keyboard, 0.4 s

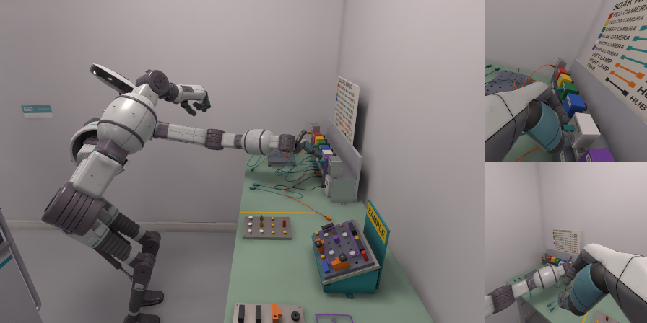R -187 262 1142, 5 78 63, 94 -25 24, 9, tips 21 37 153, 23 79 155, 9 54 92. L 401 618 1492, 81 59 -2, -1 -1 -100, 9, tips 22 -37 153, 24 -79 155, 9 -54 84. Base. Camera 786, -1 40 92, 100 4 0

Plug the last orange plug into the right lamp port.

L> a8 r6 w1 z3 thumb -1 2 0 index -1 -1 0 middle -1 0 5
